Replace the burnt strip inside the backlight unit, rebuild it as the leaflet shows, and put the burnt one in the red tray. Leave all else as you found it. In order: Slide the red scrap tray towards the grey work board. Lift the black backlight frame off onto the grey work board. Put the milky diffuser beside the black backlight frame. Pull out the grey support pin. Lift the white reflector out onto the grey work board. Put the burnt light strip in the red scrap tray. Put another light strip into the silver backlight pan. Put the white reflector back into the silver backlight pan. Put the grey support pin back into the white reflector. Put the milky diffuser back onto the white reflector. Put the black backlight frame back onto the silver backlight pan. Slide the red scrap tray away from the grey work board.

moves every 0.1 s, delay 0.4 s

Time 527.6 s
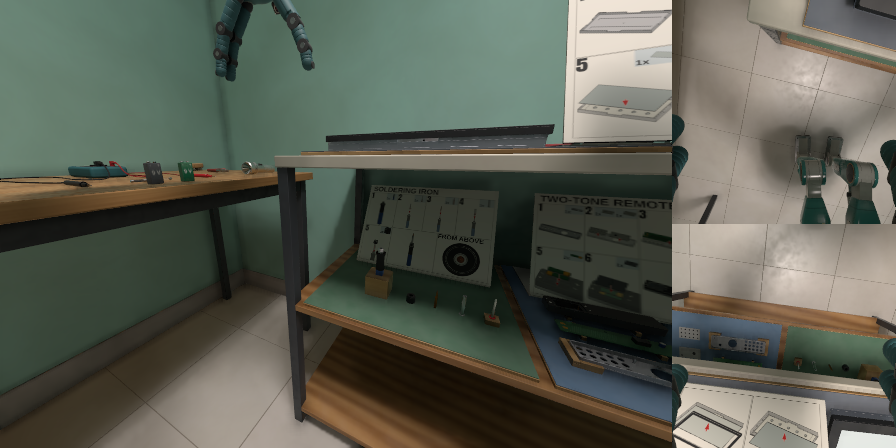C517 R585460298500600501404499527126t500425646i512574647m488574647e630437249 L473464355499600500597500474126t500575645i512426647m488426647e417438319 E515516

hold
R500498500 L500498500
R500493499e499494500 L500493500e500493499
R500487499e499488498 L500487499e500486497
R500482499e498483498 L500481499e500482497
R500478500e498479498 L500477499501500500500e502479497
R500473500501500500500e497476498 L500473500e503477497
R499475500e497477498 L500475500e503478497
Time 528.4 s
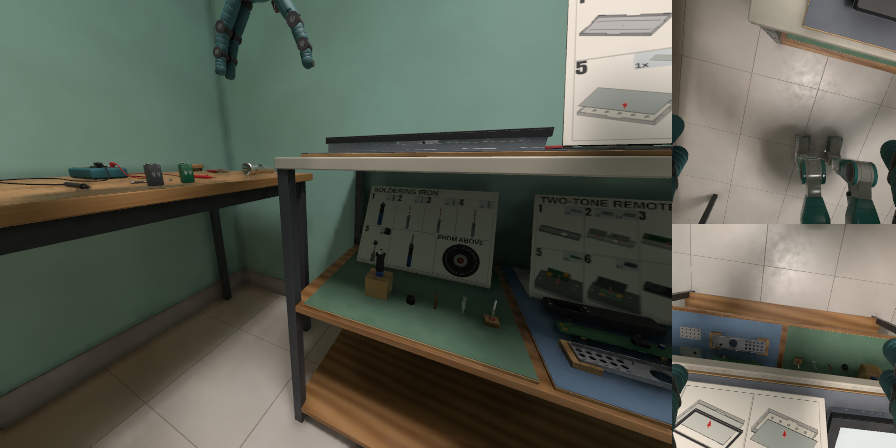C517 R585460298500600501404499527126t500425646i512574647m488574647e630438249 L473463355499600500597500474126t500575645i512426647m488426647e417439319 E515516

R499480500e498480499 L500480500e502480497
R500481500e498481499 L500482500e501481497
R501482500e498481498 L500482500e501481498
R500480500e498480498 L500480500e501480497
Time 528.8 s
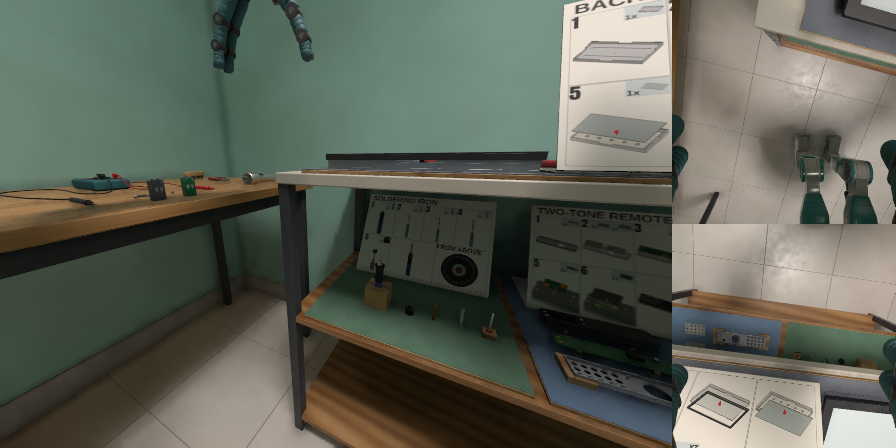C517 R585458297500600502404499527126t500425646i512574647m488574647e629436248 L473461354500600501597501474126t500575645i512426647m488426647e418437317 E515516

R500480500e498480498 L500480500e501480497
R500481500e498480498 L500480500e502481498
R500480500e498480498 L500479500e502480498
R500479500e498479498 L500479500e501479497
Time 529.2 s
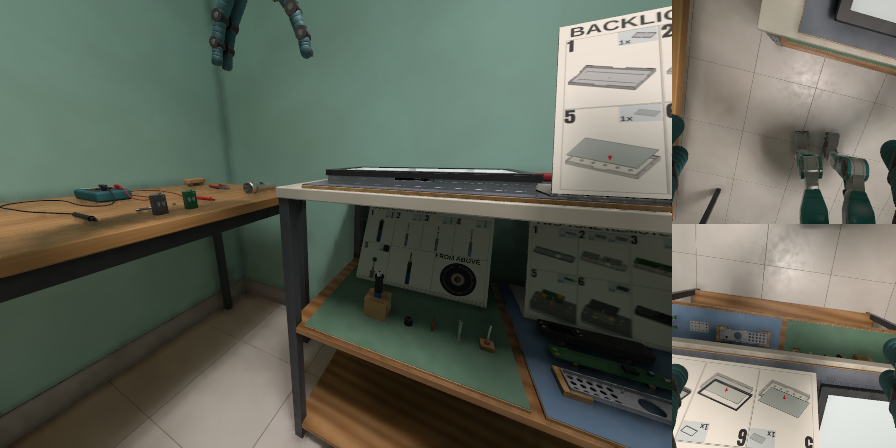C517 R585457297500600502404499527126t500425646i512574647m488574647e628437247 L473460353500600501597501474126t500575645i512426647m488426647e419437316 E515516

R500479500e498479498 L500479500e501479497
R500479500e498479498 L500479500e501478497
R500479500e498478497 L500479500e502478496
R500479500e497479497 L500479500e502479496
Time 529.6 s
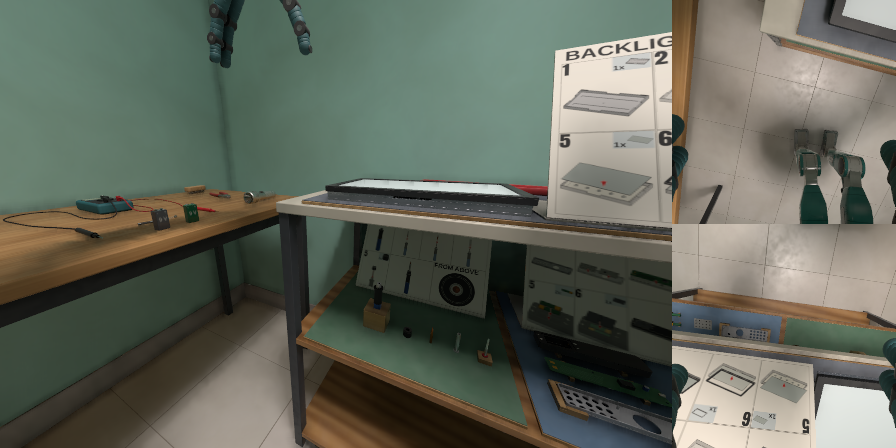C517 R585457296500600502404499527126t500425646i512574647m488574647e627436245 L473459352500600501596501474126t500575645i512426647m488426647e419437314 E515516

R500482500e498482498 L500483500e502482497
R500488501e499484497 L500489501e501484497
Re499488497 L501495502499500500500e500488497
R500502501499500500500 L501502502
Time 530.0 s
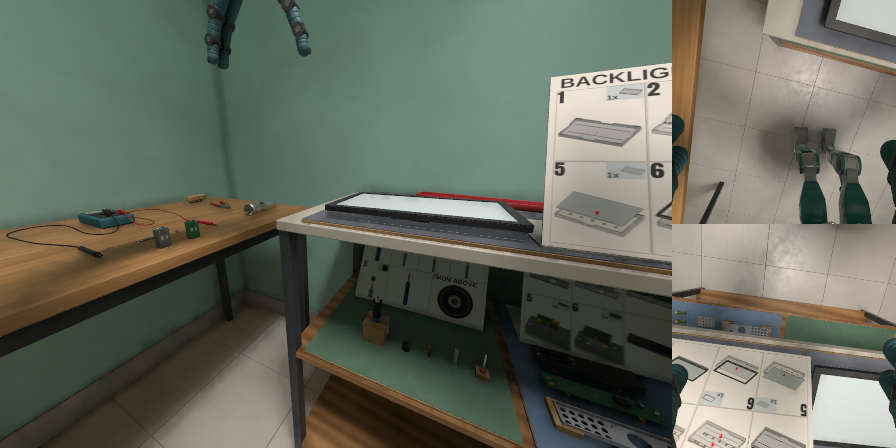C517 R584457294500600502404499527126t500425646i512574647m488574647e625437243 L472460351500600501597501474126t500575645i512426647m488426647e420438311 E515516

hold
hold
L499497499
hold
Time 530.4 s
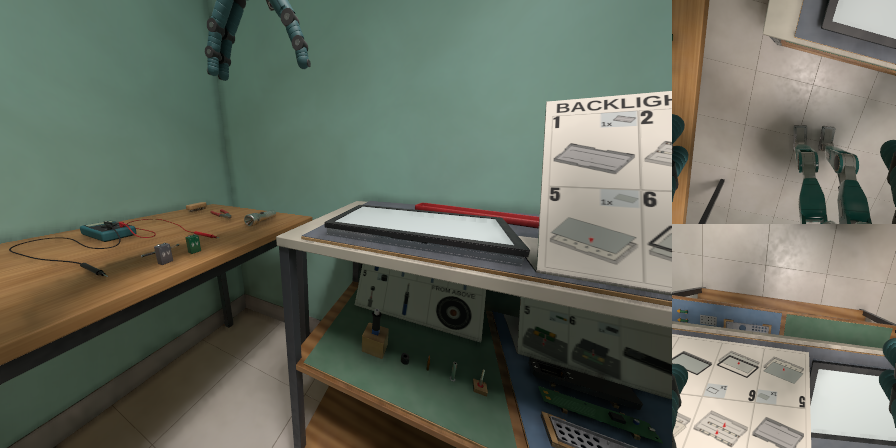C517 R584462294500600502404499527126t500425646i512574647m488574647e625439241 L472465351500600499597500474126t500575645i512426647m488426647e420439308 E515516

E496501
E476508
E446518
E417527
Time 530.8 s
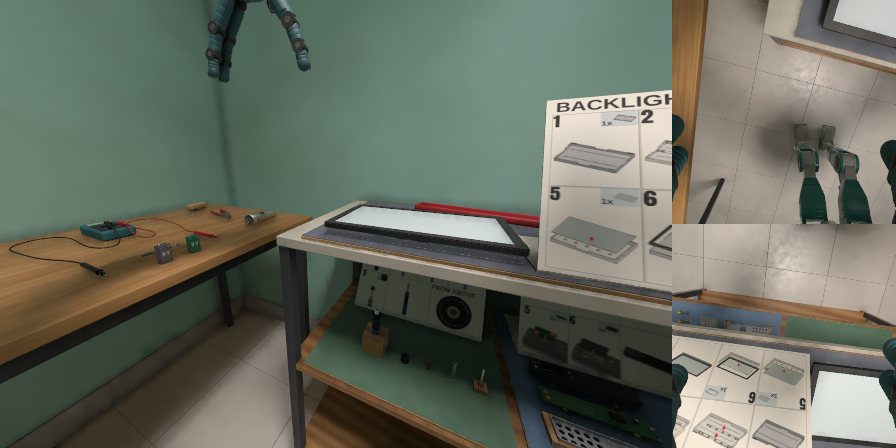C517 R584462294500600501404499527126t500425646i512574647m488574647e625439241 L472465351499600499597500474126t500575645i512426647m488426647e421439309 E515516

E403531
E410529
E437521
hold
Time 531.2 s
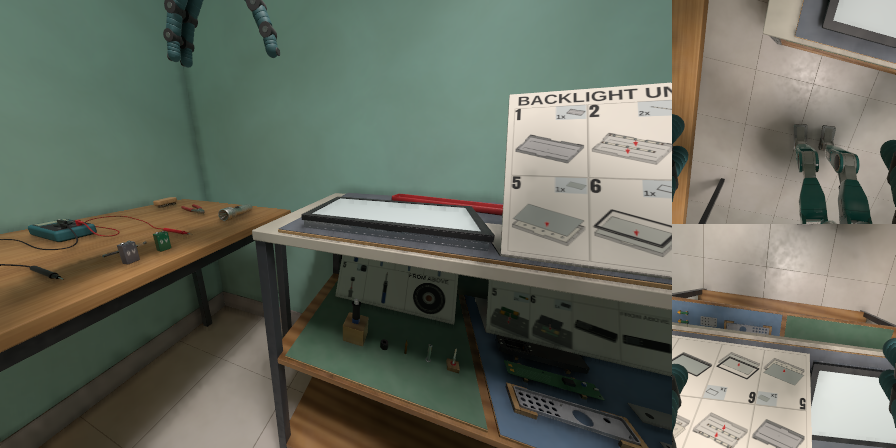C519 R575461304499600501401499514126t500425646i512574647m488574647e622438257 L456464346500600499599500487126t500575645i512426647m488426647e410438297 E508519

hold
hold
hold
hold
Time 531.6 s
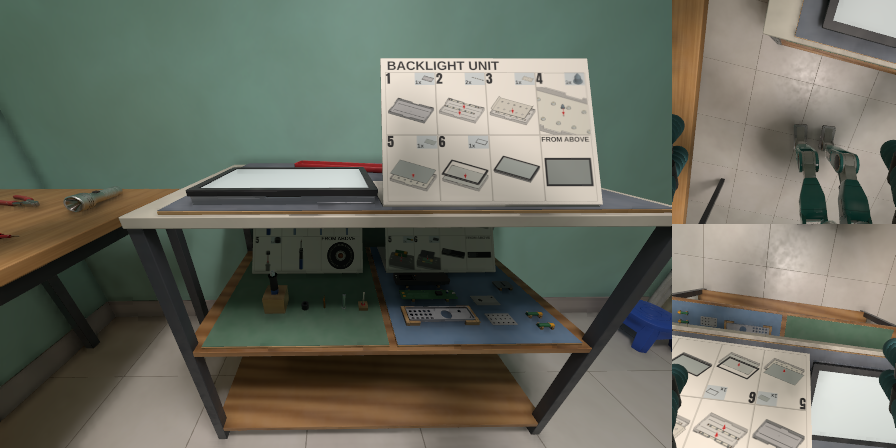C526 R543458325499600501402499478126t500425646i512574647m488574647e604435297 L418462322500600499597500522126t500575645i512426647m488426647e392435260 E487525

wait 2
B503502499
B508506497
B516511495
B524516492
B531521490
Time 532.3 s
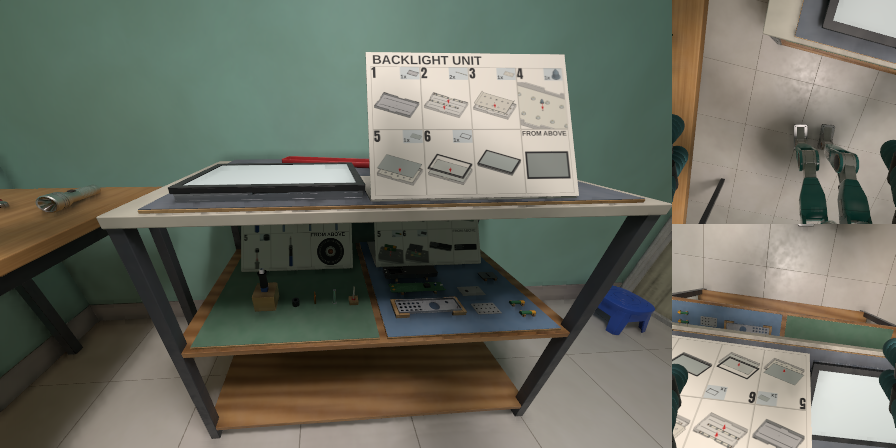C527 R541458326499600501403499475126t500425646i512574647m488574647e602435300 L415461320500600499597500525126t500575645i512426647m488426647e391435257 E486526

L499501502 B537525488
R499500501 B543528486
B547531484
B549533483
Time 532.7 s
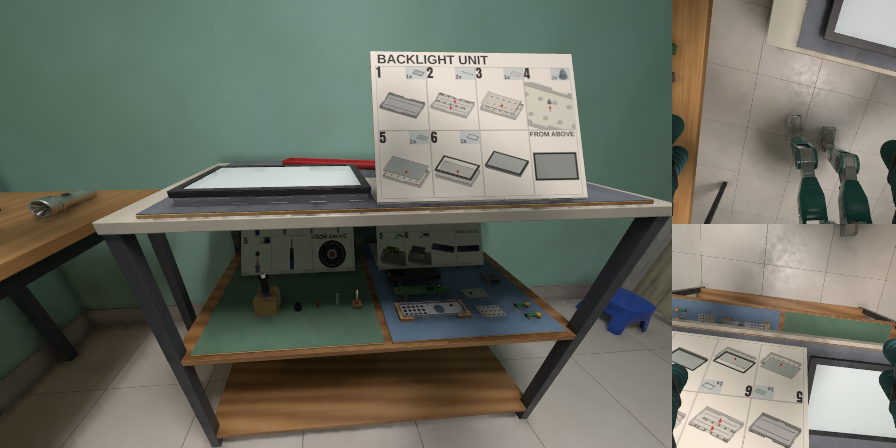C526 R541458326499600501403499475126t500425646i512574647m488574647e601435300 L415461320500600500597501525126t500575645i512426647m488426647e391435258 E486526

B551534483
B553534483
B553535482
B552534482
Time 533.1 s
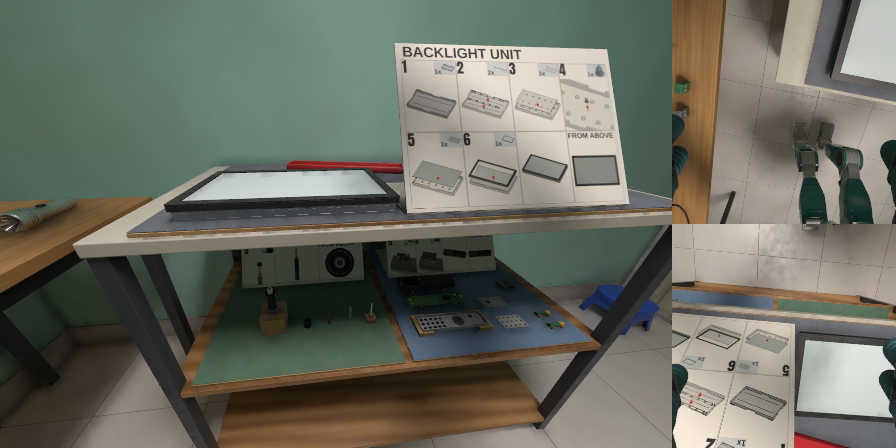C527 R541458326499600501403499475126t500425646i512574647m488574647e602435300 L415461320500600499597500525126t500575645i512426647m488426647e391435258 E486526

B549532484
B545530485
B540527486
B535523488
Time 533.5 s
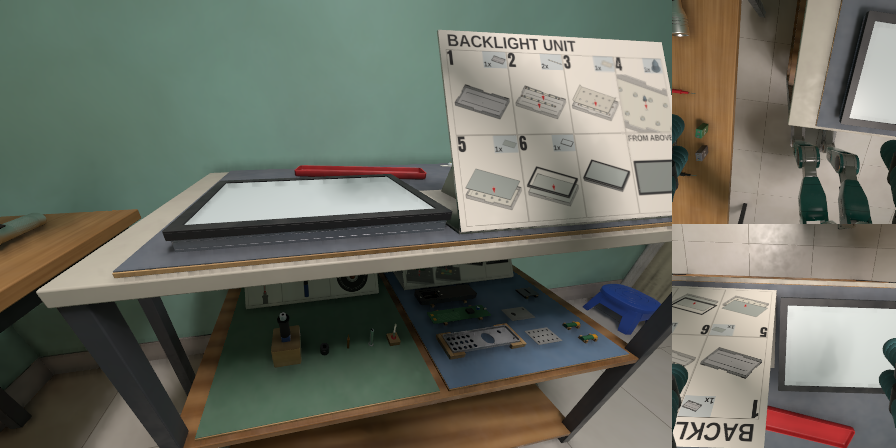C527 R541458326499600501403499475126t500425646i512574647m488574647e602435300 L415461320500600499597500525126t500575645i512426647m488426647e391435257 E486526

B528519491
B521515493
B514510495
B507505497
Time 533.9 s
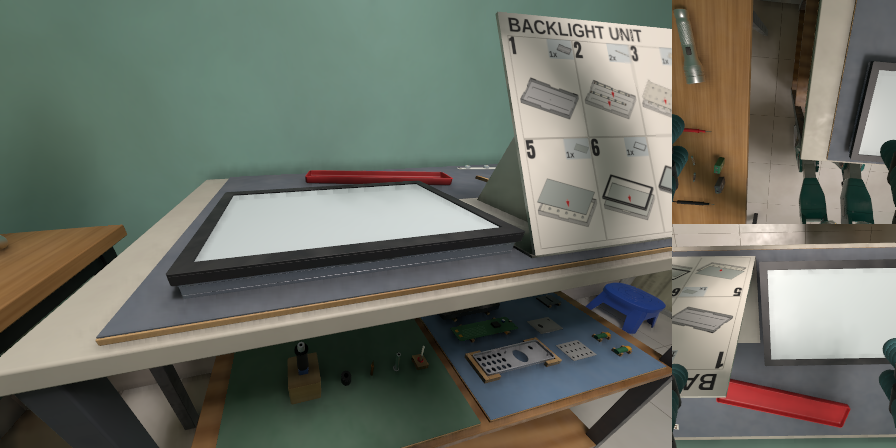C527 R541458326499600501403499475126t500425646i512574647m488574647e602435300 L415461320500600499597500525126t500575645i512426647m488426647e391435257 E486526

hold
hold
hold
hold
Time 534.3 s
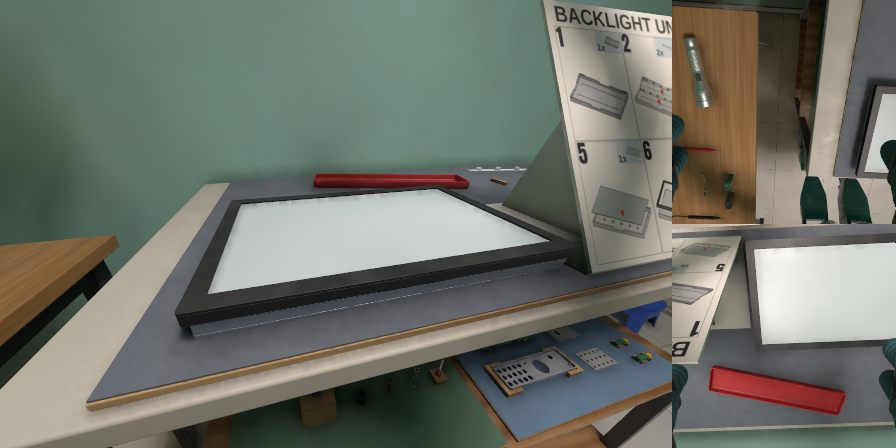C527 R540458326499600501403499475126t500425646i512574647m488574647e602435300 L415461320500600499597500525126t500575645i512426647m488426647e391435257 E486526

hold
hold
hold
R502499509500513500500e500491496
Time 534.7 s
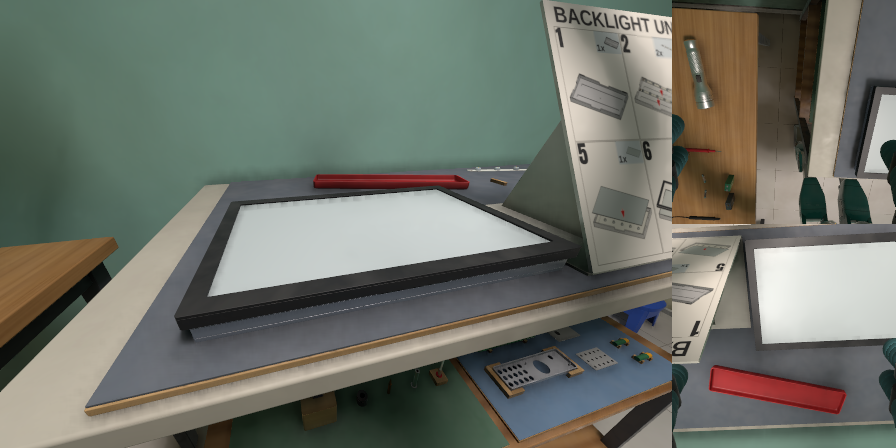C527 R541458326499600501403499475126t500425646i512574647m488574647e602435300 L415461320500600499597500525126t500575645i512426647m488426647e391435258 E486526

R505499519500527500500e500483492
R506498522500532500500e498481492
R506499522500532499500e495481493
R505498522500531499500e494481493
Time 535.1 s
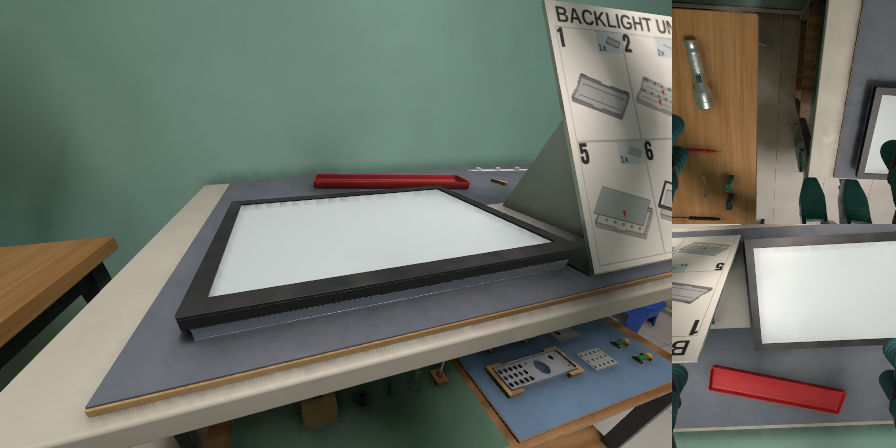C527 R541458326499600501403499475126t500425646i512574647m488574647e602435300 L415461320500600499597500525126t500575645i512426647m488426647e391435257 E486526

R504499520501529500500e492478492
R503499515501523500500e491471486
R503499510500515500500e490469483
R503499509500512500500e487470484
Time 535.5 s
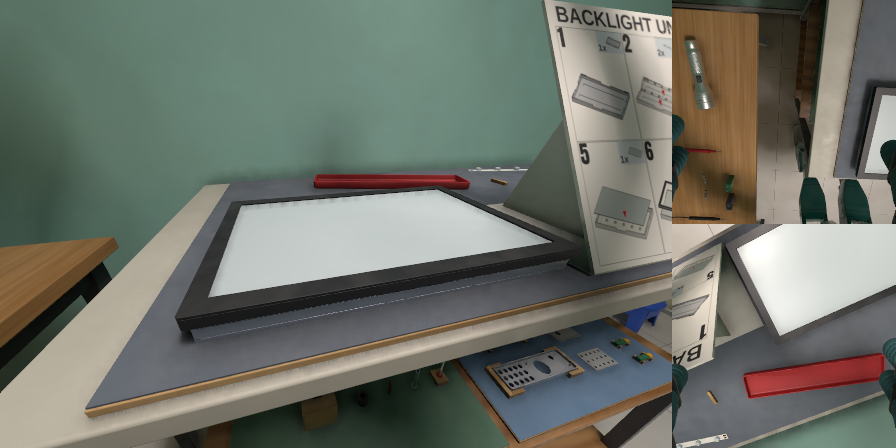C527 R543458335500600500402500520126t500425646i512574647m488574647e601427297 L415461320500600499597500525126t500575645i512426647m488426647e391435257 E486526

R503499508501512500500e485472485
R503500508501512499500e484477487
R503500506500508499500e488485492
R502500503500503500500e495494497
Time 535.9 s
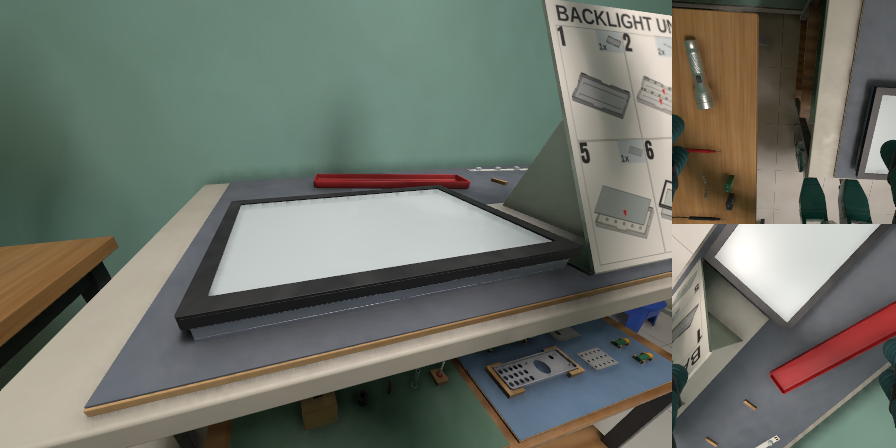C527 R544457342500600500415500552126t500425646i512574647m488574647e596415291 L415461320500600499597500525126t500575645i512426647m488426647e391435258 E486526

hold
hold
hold
hold
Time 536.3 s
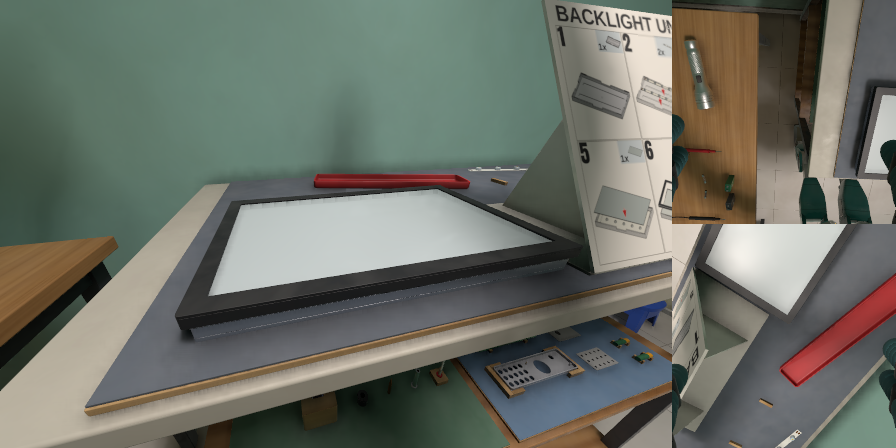C527 R545457345500600500424500565126t500425646i512574647m488574647e590406286 L415461320500600499597500525126t500575645i512426647m488426647e391435257 E486526

R493509517500484500500t500506500i500494500m500494500e493515518 L517513497500500499500e497497496
R486518534500469500500t500512500i500488500m500488500e483527534 L535527494501500498500e496495494
R485525539499464500500 L540532494501500498500e497501497
R486526535500463500500t500510499i500490499m500490499 L539530493501500497500e499505502
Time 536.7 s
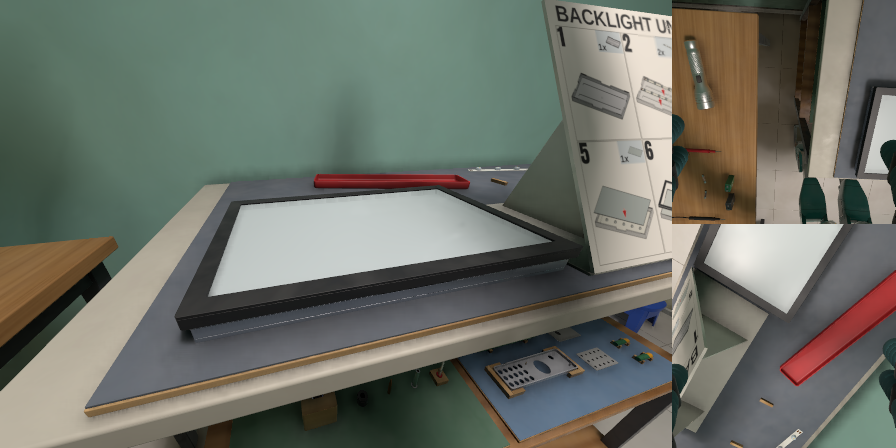C527 R545457345500600500425500566126t500425646i512574647m488574647e590405286 L415461320500600499597500525126t500575645i512426647m488426647e391435257 E486526

R488529528500463500500t500507500i500489500m500489500 L539530492500500497500
R491532523500463501500t500506500i500489500m500489500 L539529492501500497500
R494536519500463501500t500505500i500495500m500495500 L538530493501500497500
R495538515500463500500t500506500i500496500m500496500 L537529494500500497500
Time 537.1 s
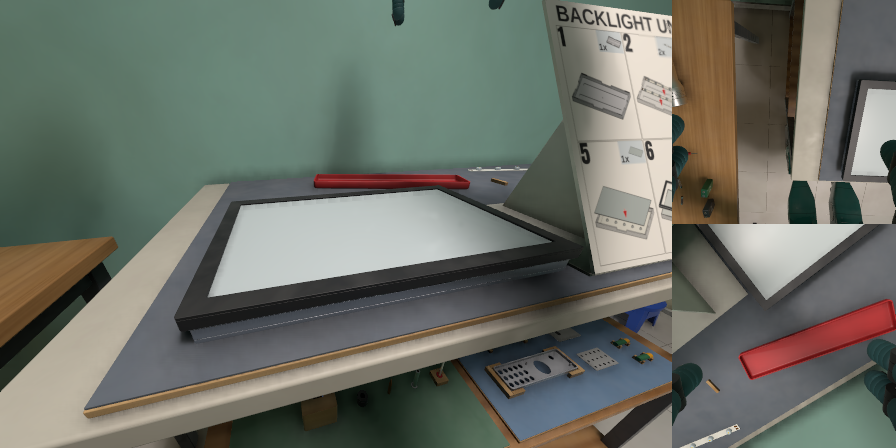C527 R540465359500600500404500527109t500436646i512562647m488562647e583414296 L429472317502600500597498525126t500575645i512426647m488426647e390434256 E486526

R496539514501462500500t500502500i500498500m500498500 L537529494500500497500
R496538514500463501500t500510501i500487500m500487500 L538529493501500497500
R496538514500464501500t500502500i500498500m500498500 L538528493
R495539514500463501500t500504500i500497500m500497500 L537529493501501498500
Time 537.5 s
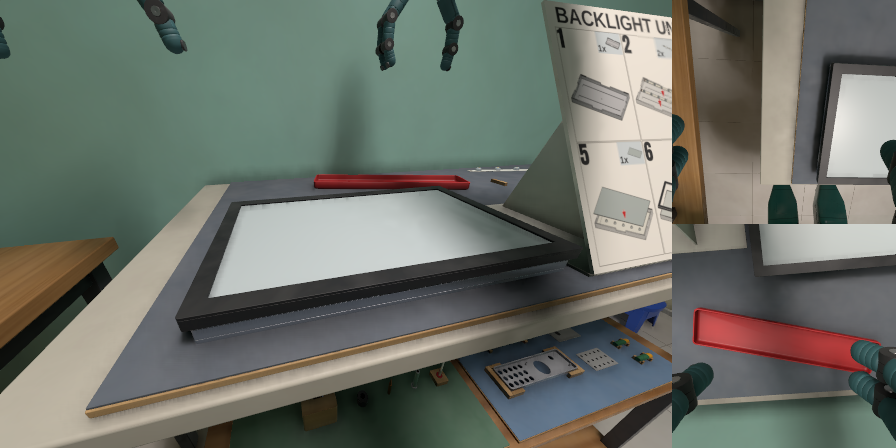C527 R536480368500600499404500471092t500444646i512552647m488552647e576424305 L446485314506600501597494525126t500575645i512426647m488426647e391439260 E486526

R496538513500463500500t500499499i500505500m500505500 L537529493501501497500
R496538513501463500500 L537529493501500497500
R496538514501463501500 L537529493501500497500
R496536513500465501500 L535526494
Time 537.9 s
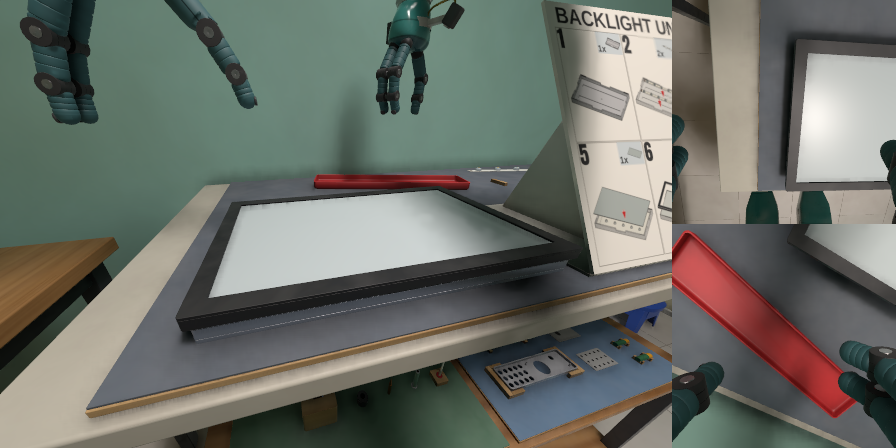C527 R535497375500600500434500425079t500450646i512546647m488546647e573434310 L463498311508600502597491525126t500575645i512426647m488426647e396444266 E486526

R497523508500478500500 L521516496500500498500
L506505499
hold
hold
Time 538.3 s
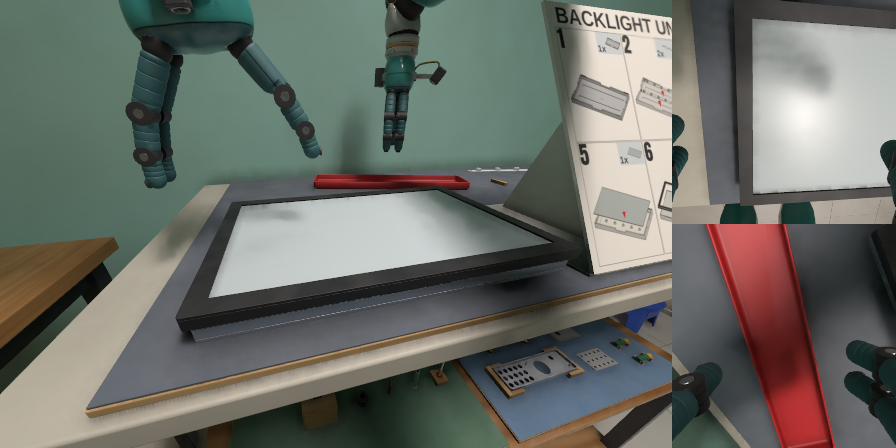C527 R533514381500600500485500401083t500449645i512549647m488549647e568446315 L479511308512599504596487524126t500575645i512426647m488426647e404451273 E486526

R501500500500500500500 L500500500
hold
hold
Re496494500
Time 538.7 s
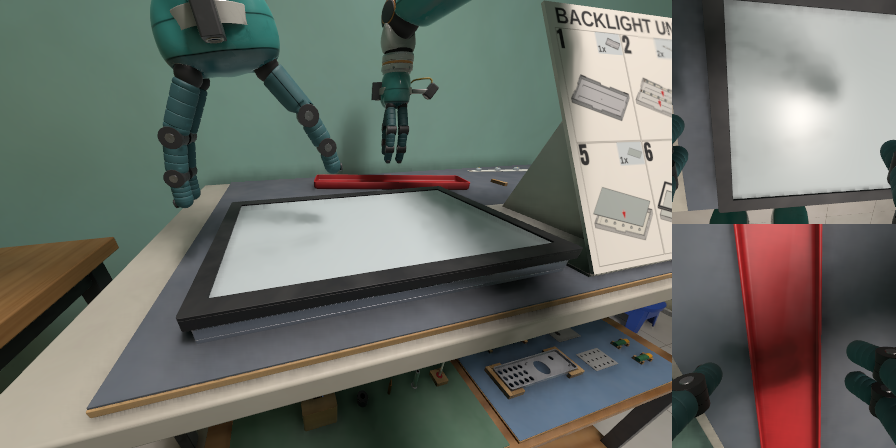C527 R532517382500600500497500400083t500449645i512550647m488550647e565451316 L483514308514599504596486524126t500575645i512426647m488426647e407453276 E486526

Re492488499
Re491487498
Re491490499
Re492491498
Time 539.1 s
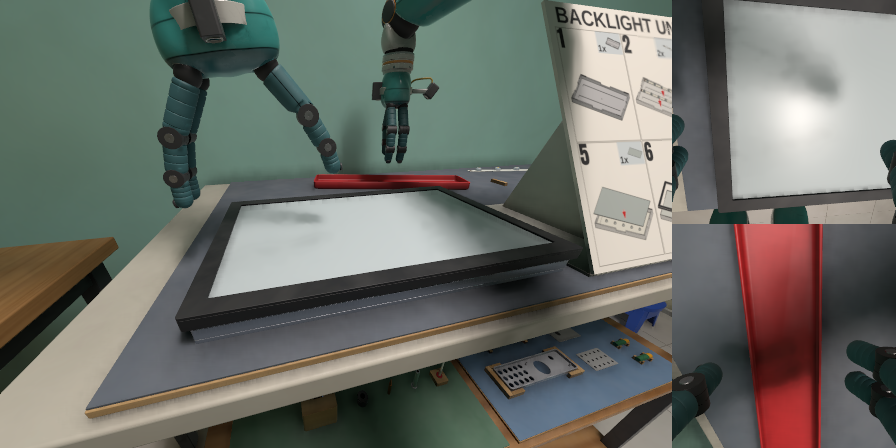C527 R532517382500600500497500400083t500449645i512550647m488550647e566451316 L483514307514599504596486524126t500575645i512426647m488426647e407453276 E486526

Re491491498
R500500500e490492498
Re490493498
Re488494499
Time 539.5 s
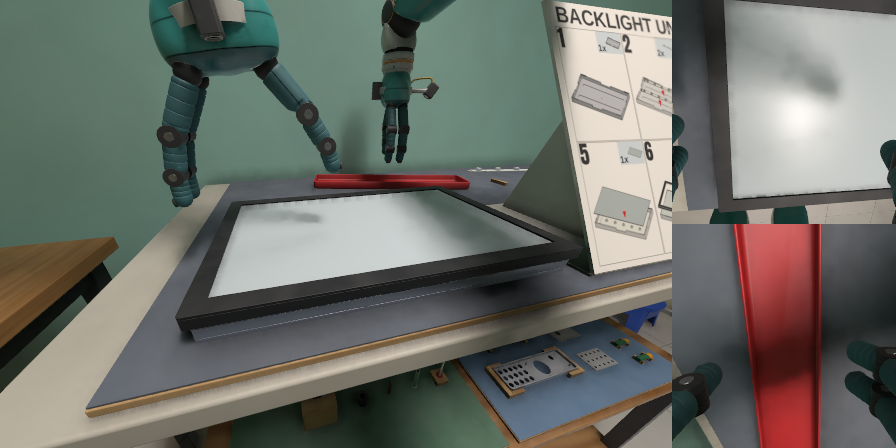C527 R532517382500600500497500400083t500449645i512550647m488550647e562446315 L483514307514599504596486524126t500575645i512426647m488426647e407453276 E486526

Re489494498
hold
hold
hold
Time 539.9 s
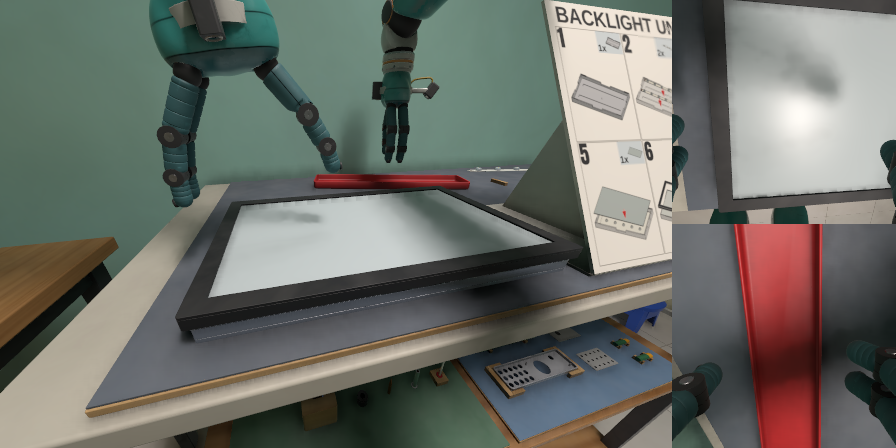C527 R532517382500600500497500400083t500449645i512550647m488550647e558442314 L483514307514599504596486524126t500575645i512426647m488426647e407453276 E486526

R502519500
R504537499e509521506
R503538498e511523506
R501524500e508516503
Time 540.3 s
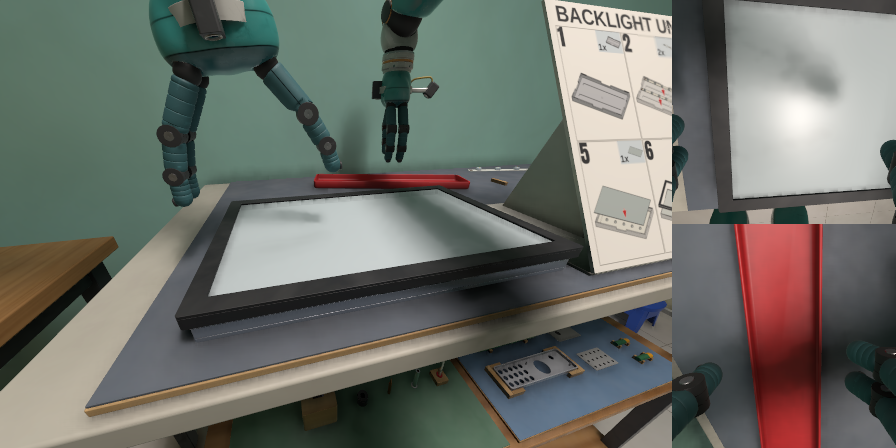C527 R532517382500600500497500400083t500449645i512550647m488550647e555440313 L483513308514599504596486524126t500575645i512426647m488426647e406453276 E486526

R499512500
hold
R500500500
Rt500506500i500497500m500497500
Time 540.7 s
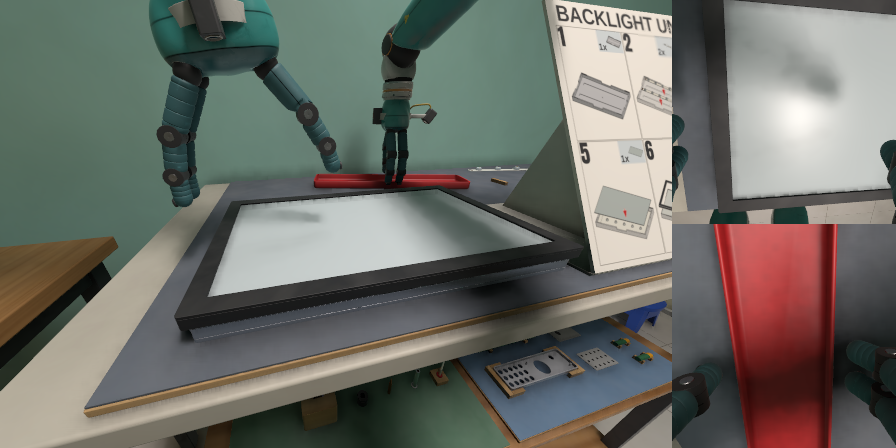C527 R533530382500600500497500400083t500449645i512550647m488550647e558447315 L483514308514599504596486524126t500575645i512426647m488426647e406453276 E486526

Rt500507500i500489500m500489500
Rt500507500i500489500m500489500
Rt500499500i500501500m500501500
Rt500504500i500499500m500499500
Rt500511499i500495499m500495499
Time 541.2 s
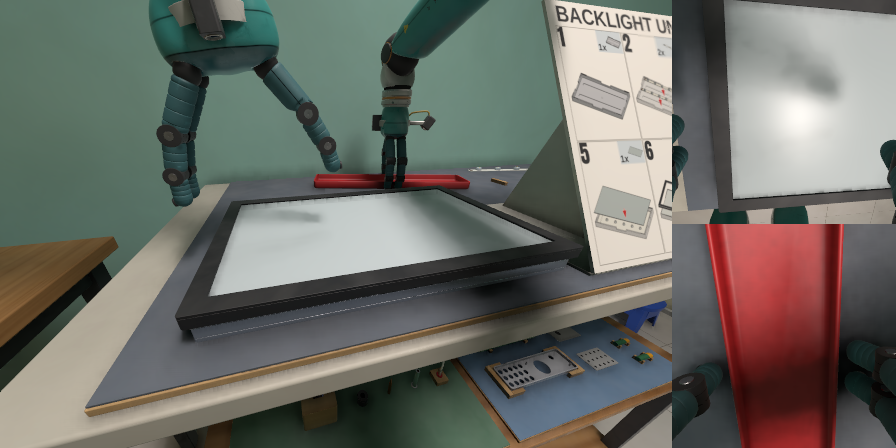C527 R533532382500600500497500400083t500450645i512550647m488550647e558450316 L483513308514599504596486524126t500575645i512426647m488426647e406453276 E486526

Rt500515499i500490499m500490499
Ri500491499m500491499
R500498500t500514498i500488499m500488499
R500489500t500514498
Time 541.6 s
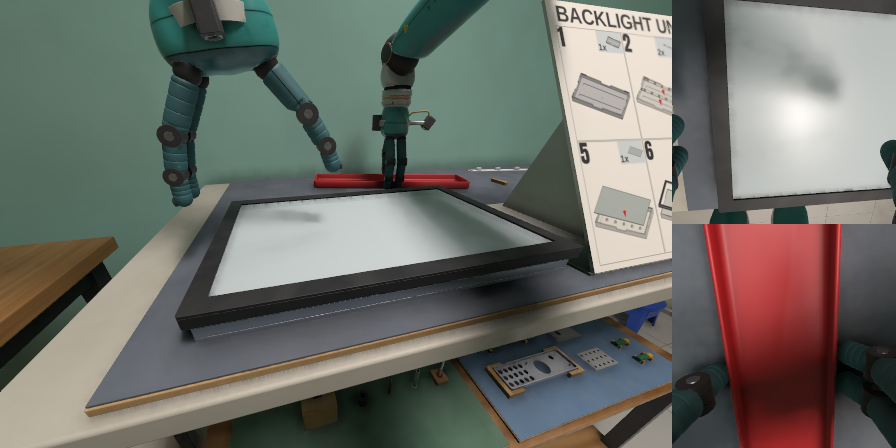C527 R533532382500600500497500400072t500454645i512544647m488544647e558450316 L483513308514599504596486524126t500575645i512426647m488426647e406453276 E486526

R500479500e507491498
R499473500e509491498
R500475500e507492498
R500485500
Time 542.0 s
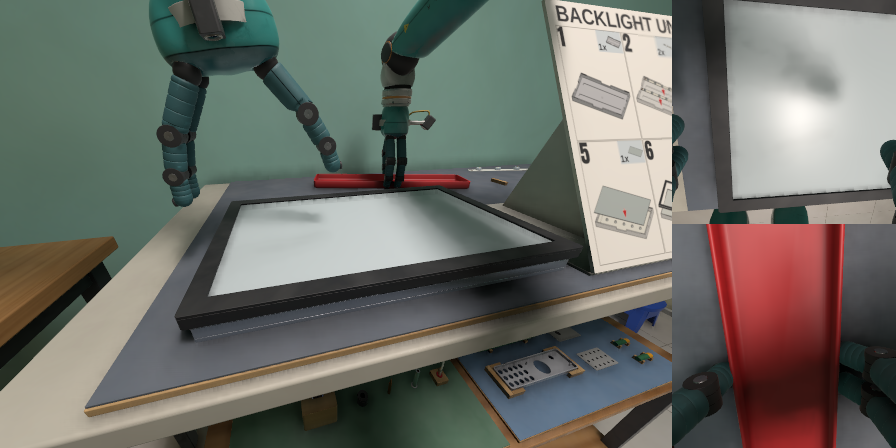C527 R533531382500600500497500400065t500459645i512541647m488541647e558450316 L483513308514599504596486524126t500575645i512426647m488426647e406453276 E486526

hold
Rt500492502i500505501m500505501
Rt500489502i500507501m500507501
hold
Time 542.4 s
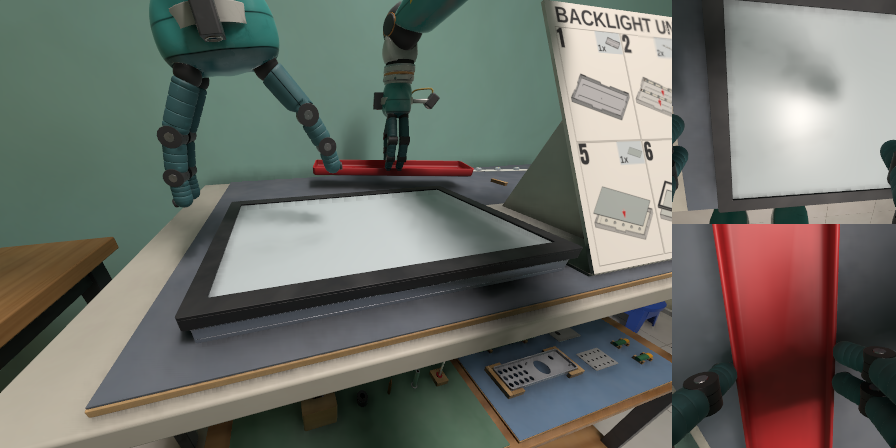C527 R533521382500600500497500400053t500466645i512536646m488536646e561446315 L483514307514599504596486524126t500575645i512426647m488426647e406453276 E486526

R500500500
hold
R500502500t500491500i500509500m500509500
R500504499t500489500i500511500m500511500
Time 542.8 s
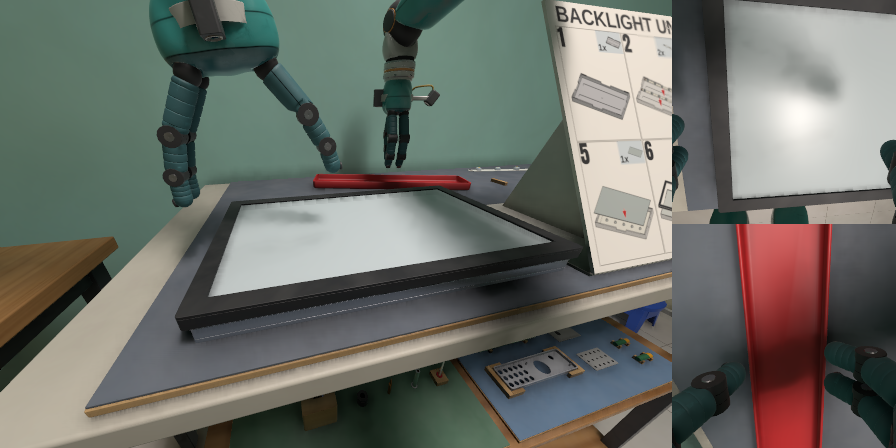C527 R533520382500600500497500400056t500463646i512536647m488536647e562445315 L483514307514599504596486524126t500575645i512426647m488426647e407453276 E486526

R500506499500501500500i500510500m500510500
R501506500e505506501
R500506499
R500506499500501500500
R500504500
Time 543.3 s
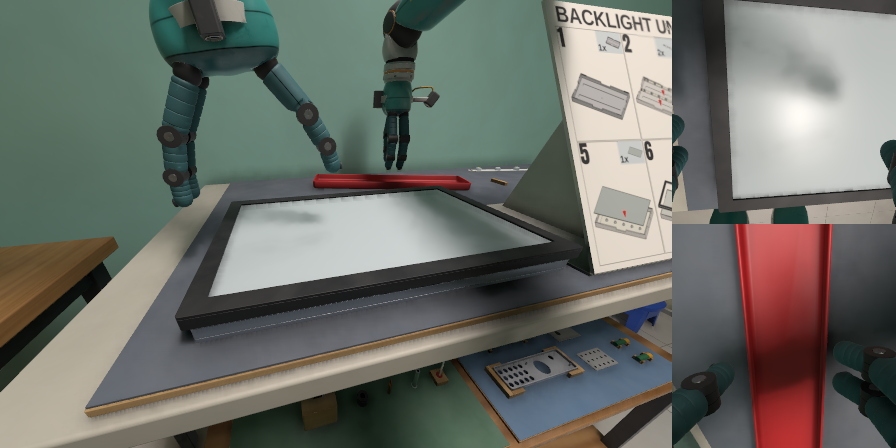C527 R533521382500600500497500400066t500458646i512541647m488541647e562446315 L483514308514599504596486524126t500575645i512426647m488426647e406453276 E486526

R500506499
R500506499500501500500
R501506499
R501512500
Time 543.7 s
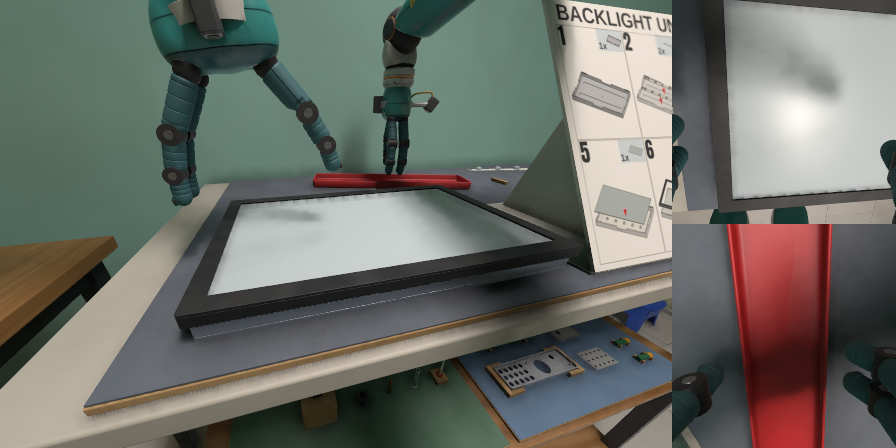C527 R533523381500600500496500400081t500450646i512548647m488548647e563447315 L483513308514599504596486524126t500575645i512426647m488426647e406453276 E486526

R500519500
R499516500
R500507500
hold
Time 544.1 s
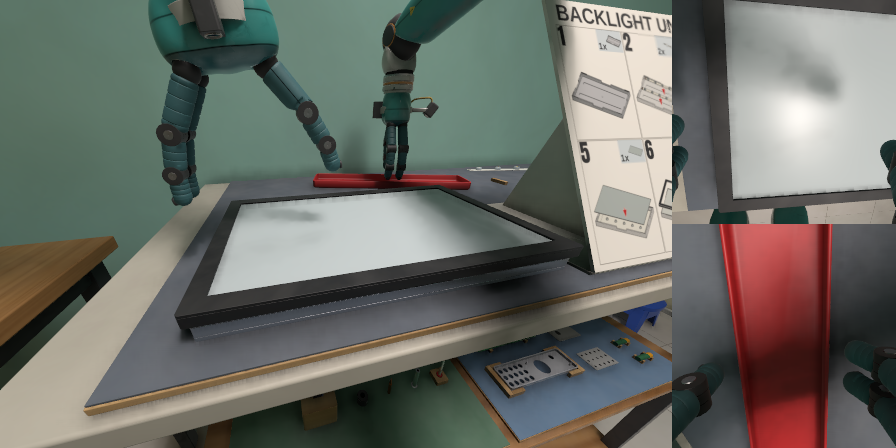C527 R533526381500600500495500400081t500450646i512548647m488548647e563448315 L483513308514599504596486524126t500575645i512426647m488426647e406453276 E486526

hold
Rt500502500i500499500m500499500
Rt500511500i500490500m500490500
Rt500512500i500488500m500488500
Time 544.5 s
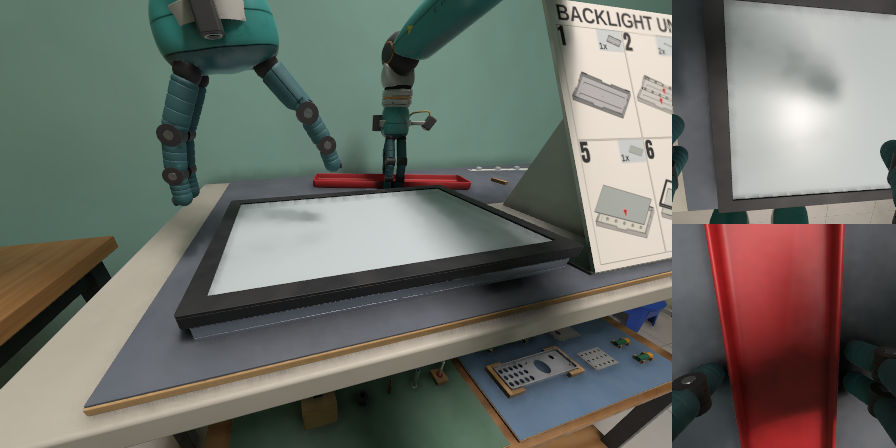C527 R533532381500600500495500400081t500450646i512548647m488548647e563452316 L483513308514599504596486524126t500575645i512426647m488426647e406453276 E486526

Ri500489500m500489500
Rt500497500i500501500m500501500
Rt500503499i500497499m500497499
Rt500511499i500493499m500493499
Rt500514498i500490499m500490499
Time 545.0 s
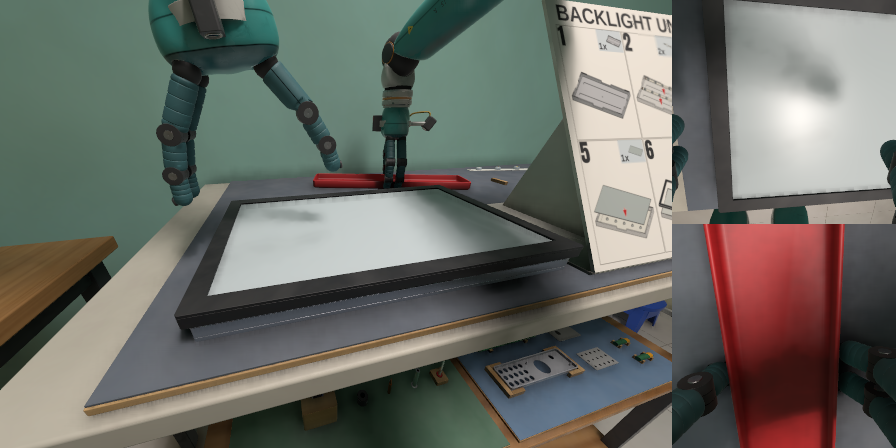C527 R533532381500600500495500400068t500457646i512542647m488542647e563451316 L483513308514599504596486524126t500575645i512426647m488426647e406453276 E486526

Rt500517498i500487499m500487499
Ri500486498m500486498
hold
Rt500517497
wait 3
Re493494499
Re489492499
Re490493499
Re491494499
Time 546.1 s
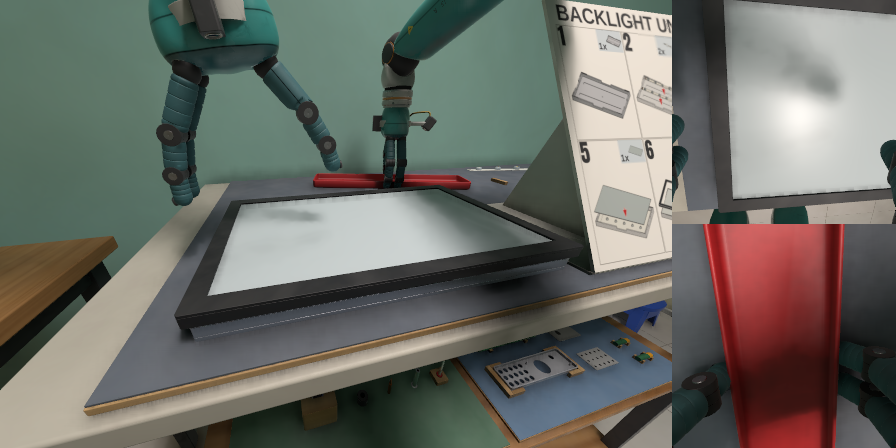C527 R533532381500600500495500400065t500458645i512540646m488540646e563451316 L483513308514599504596486524126t500575645i512426647m488426647e406453276 E486526

hold
R500499500e496497499
Re497498499
hold
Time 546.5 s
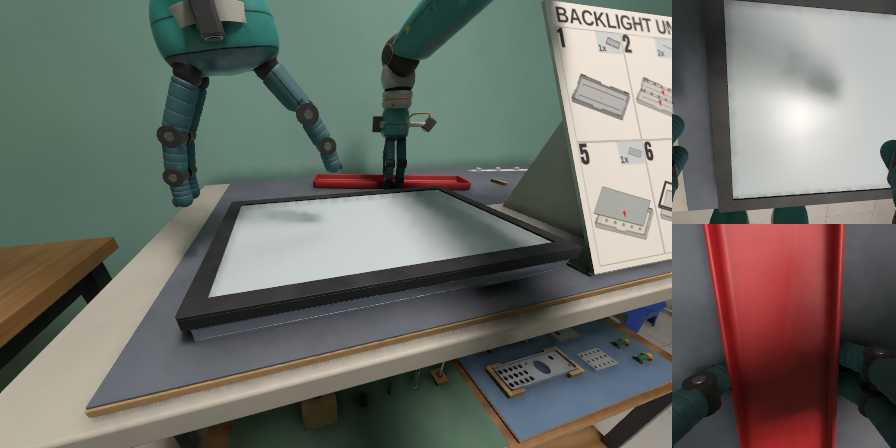C527 R533532381500600500495500400065t500458645i512540646m488540646e559449316 L483514308514599504596486524126t500575645i512426647m488426647e407453276 E486526

hold
R504494498
R511489495500499500500e517488498
R524491490500498500500e534487497
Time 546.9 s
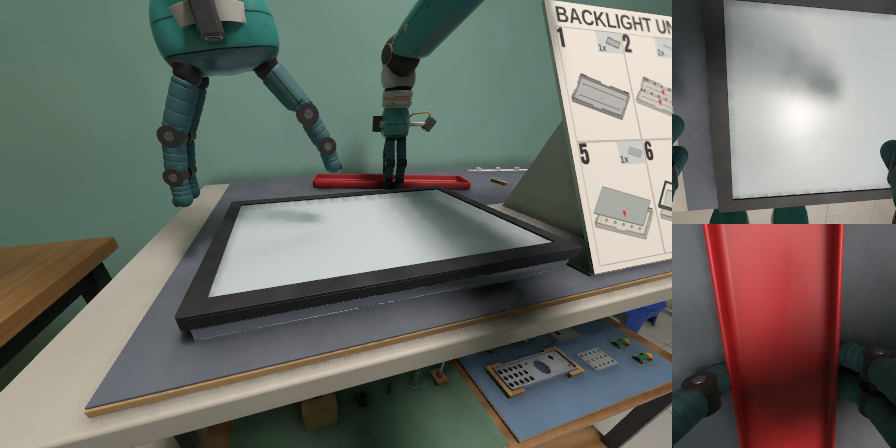C527 R533532381500600500495500400065t500458645i512540646m488540646e557448315 L483514307514599504596486524126t500575645i512426647m488426647e406453276 E486526

R536497486500497500500e546489494
R542499484500497500500e550493492
R542499483499497500500e551498488
R540501483499497500500e548502486
